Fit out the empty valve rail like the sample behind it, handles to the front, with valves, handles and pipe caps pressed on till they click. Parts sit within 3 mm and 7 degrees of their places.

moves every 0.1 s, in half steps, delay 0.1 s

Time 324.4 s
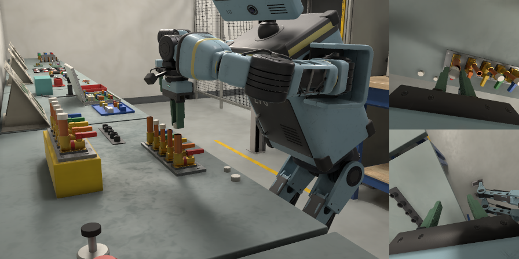C515 R473568660500600500597500525060e515534720 L486572520500600500458500591025e540531467

hold
L500504500
hold
hold
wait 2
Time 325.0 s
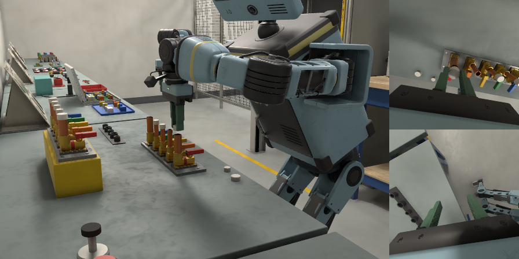C515 R473568660500600500597500525060e515534720 L486574522500600500458500591025e539532468

L498504500
L498508500
L500512500
L500512500
L500510500
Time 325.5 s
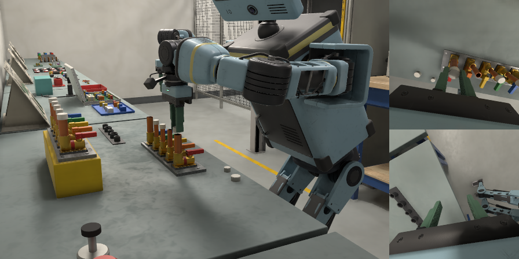C515 R473568660500600500597500525060e515534720 L486575522500600500458500591025e539533468

L500506500
L500506500
L500506500
L500508500
